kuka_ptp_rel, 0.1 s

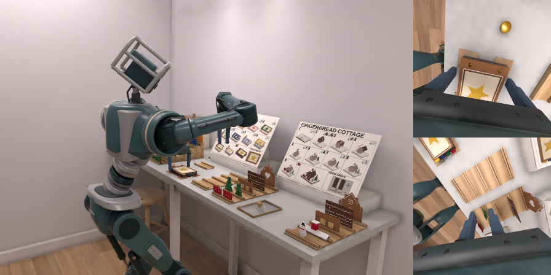R joints 106 30 -90 98 -76 96 -3, 443 -96 231, 0 0 -100, 95 -31 0, 28. L joints 101 51 -121 115 -93 67 149, 401 226 34, 0 0 -100, 100 -5 0, 110. Torso joints 353. Base. Camera -619 -1310 574, 61 77 -20, 79 -61 3

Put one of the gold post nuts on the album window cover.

L: PTP_REL {A1 0.46, A2 0.11, A3 0.32, A4 0.11, A5 0.52, A6 0.52, A7 -0.17}
